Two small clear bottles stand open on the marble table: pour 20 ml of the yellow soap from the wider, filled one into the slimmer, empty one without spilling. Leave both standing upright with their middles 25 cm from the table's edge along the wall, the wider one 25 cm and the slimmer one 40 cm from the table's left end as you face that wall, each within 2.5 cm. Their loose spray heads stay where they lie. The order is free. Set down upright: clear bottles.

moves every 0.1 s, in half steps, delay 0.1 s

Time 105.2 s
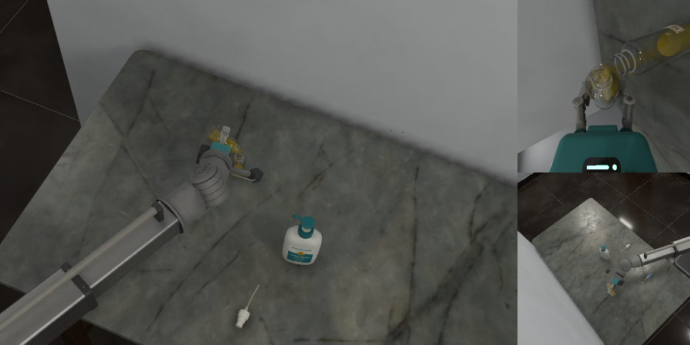C558 R500821469513543590479589461035e475800408

hold
hold
hold
hold
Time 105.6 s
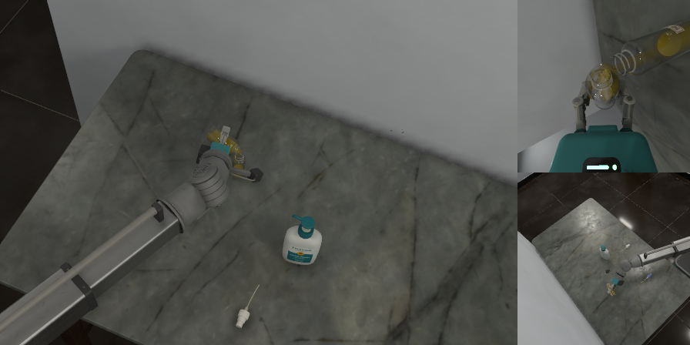C558 R500821469513543590479589461035e475800408

hold
hold
hold
hold
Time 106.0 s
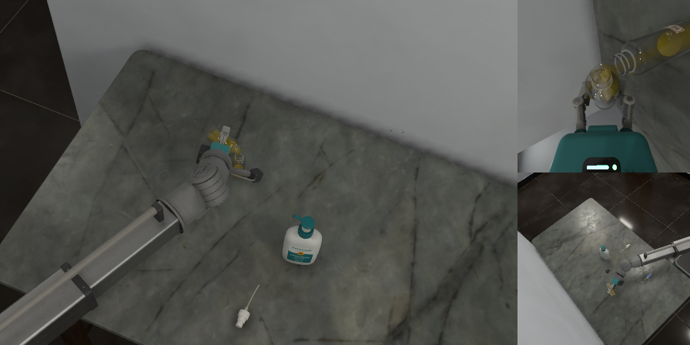C558 R500821469513543590479589461035e475800408

hold
hold
hold
hold
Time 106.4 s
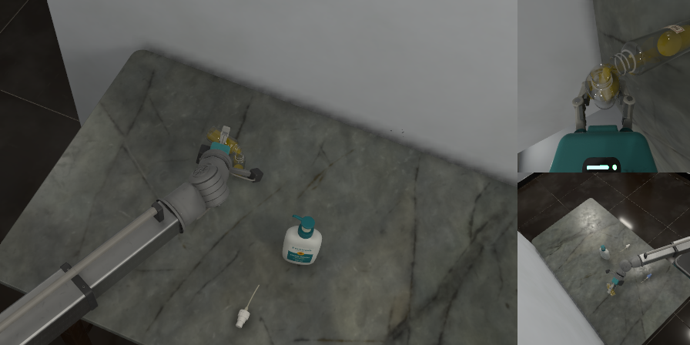C558 R500821469513543590479589461035e475800408

hold
hold
hold
hold
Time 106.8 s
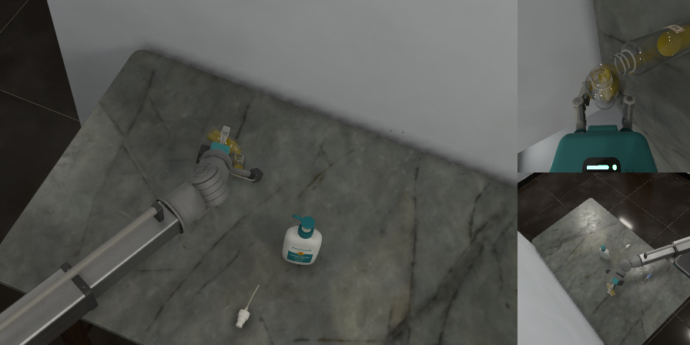C558 R500821469513543590479589461035e475800408

hold
hold
hold
hold
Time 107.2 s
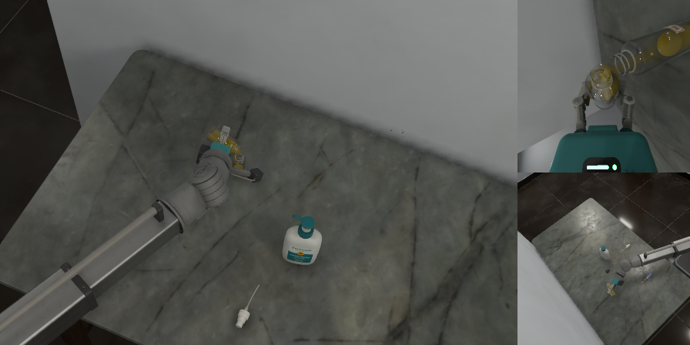C558 R500821469513543590479589461035e475800408

hold
hold
hold
hold
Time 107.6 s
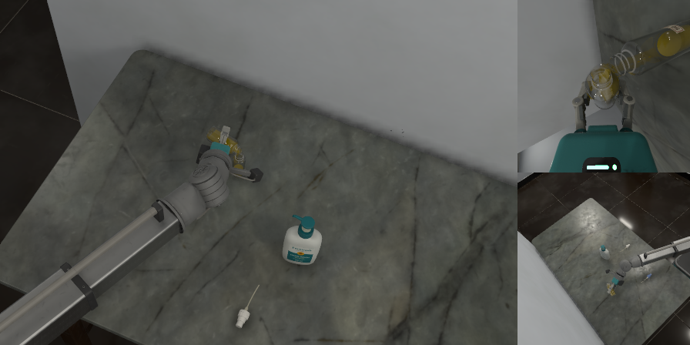C558 R500821469513543590479589461035e475800408

hold
hold
hold
hold
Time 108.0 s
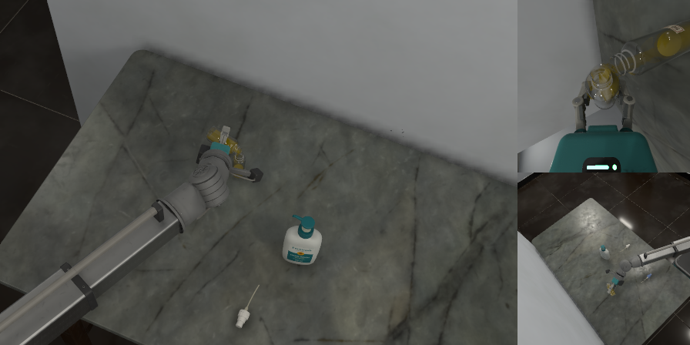C558 R500821469513543590479589461035e475800408

hold
hold
hold
hold
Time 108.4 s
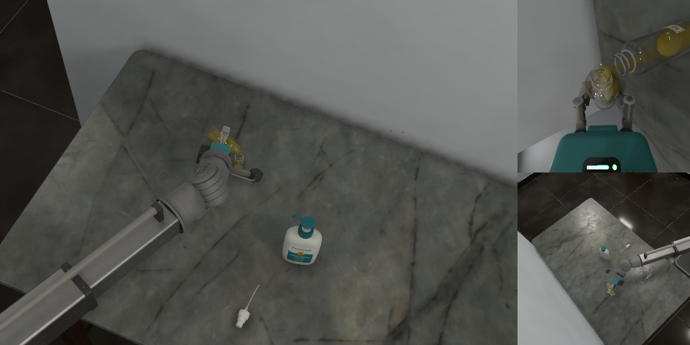C558 R500821469513543590479589461035e475800408

hold
hold
hold
hold
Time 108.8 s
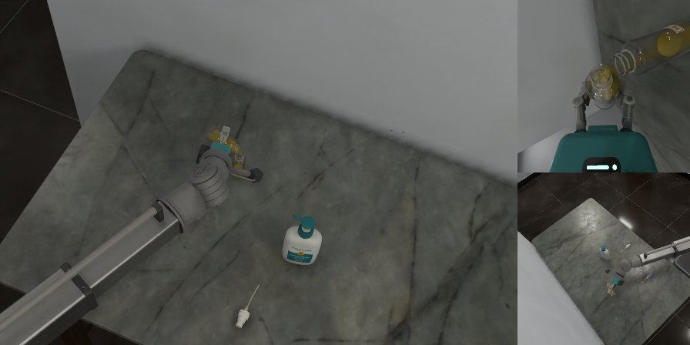C558 R500821469513543590479589461035e475800408

hold
hold
hold
hold
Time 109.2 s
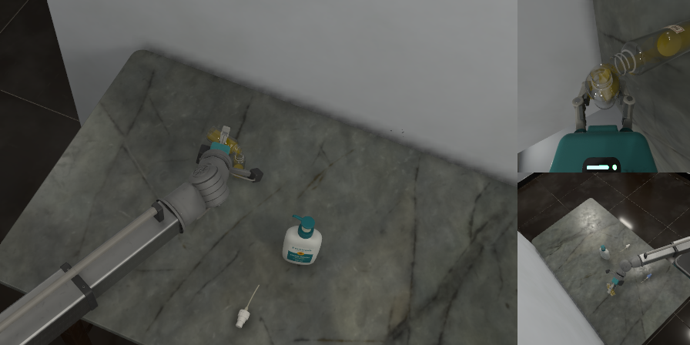C558 R500821469513543590479589461035e475800408

hold
hold
hold
hold
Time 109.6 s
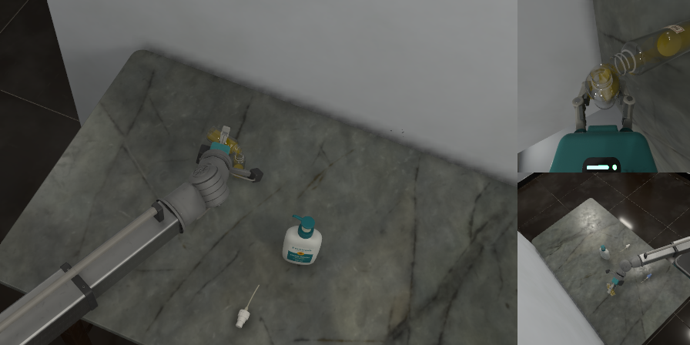C558 R500821469513543590479589461035e475800408

hold
hold
hold
hold
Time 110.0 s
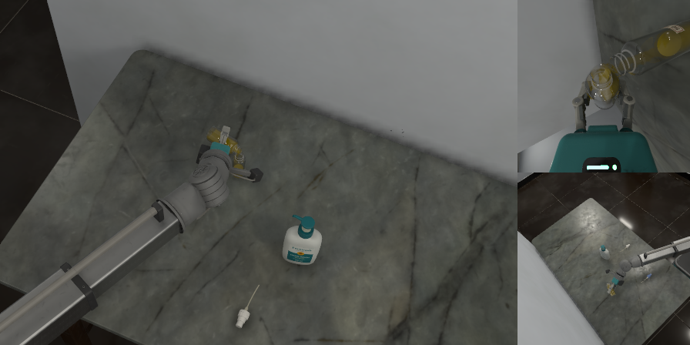C558 R500821469513543590479589461035e475800408

hold
hold
hold
hold
